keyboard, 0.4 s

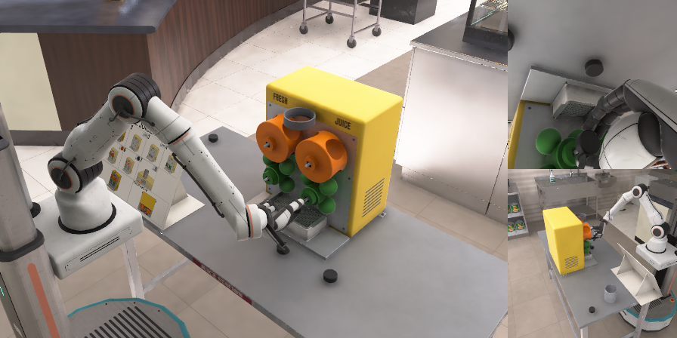R 114 967 1225, 70 0 72, -36 86 35, 33, tips 22 39 176, 33 94 178, 9 93 177, -14 61 79, -31 60 72. Base. Camera 1135, -1 56 83, 100 1 0

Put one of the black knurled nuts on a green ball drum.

> d7 r3 w6 q1 x15
